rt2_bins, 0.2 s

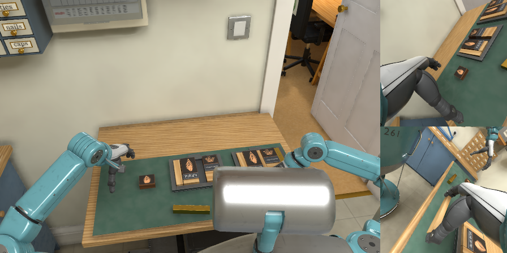R 407 -148 938, 0 2 -100, 6 100 2, 96, tips 15 -16 120, 21 107 122, 4 114 121. L 502 304 1034, 0 0 -100, -93 37 0, 96, tips 15 25 116, 21 -118 117, 5 -119 117. Camera -155 171 1729, 77 -10 -63, -15 -99 -3

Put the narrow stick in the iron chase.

0 133 139 130 129 128 110 0 128 128 128 128 128 128 128 128 128 128 128 128 128 128 128 0 128 128 128 128 128 128 128 128 128
